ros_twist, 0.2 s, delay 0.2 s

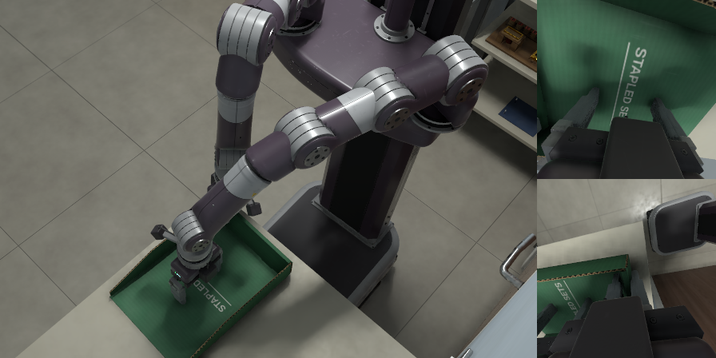R 407 -62 897, 5 0 -100, -100 8 -5, 18. L 567 -6 875, 0 0 -100, 100 -3 0, 94. Base. Camera 964 441 2192, -44 -32 -84, -65 76 5

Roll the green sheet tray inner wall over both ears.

right_twist: {linear: {x: -0.004, y: 0.000, z: 0.016}, angular: {x: 0.00, y: 0.00, z: 0.00}}
right_gripper: {position: 0.000}
left_twist: {linear: {x: 0.000, y: 0.000, z: 0.000}, angular: {x: 0.00, y: 0.00, z: 0.00}}
left_gripper: {position: 0.094}
cmd_vel: {linear: {x: 0.000, y: 0.000}, angular: {z: 0.00}}
